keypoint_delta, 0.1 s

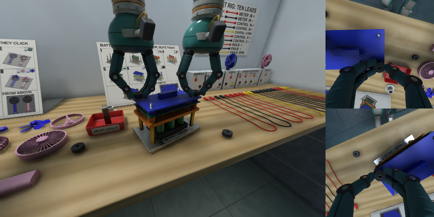R 90 77 284, 0 100 0, -100 0 -3, 16, tips 0 -18 145, 12 15 146, -12 15 146. L -63 76 263, 0 100 0, -87 0 -50, 16, tips 0 18 145, 12 -15 146, -12 -15 146. Head -6 25. Camera 200, 0 42 91, 100 0 0

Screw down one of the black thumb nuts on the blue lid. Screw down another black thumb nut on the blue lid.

R500500499504500498495500499t500498500i500502500m500502500 L501500500496500498505500501t500502500i500498500m500498500
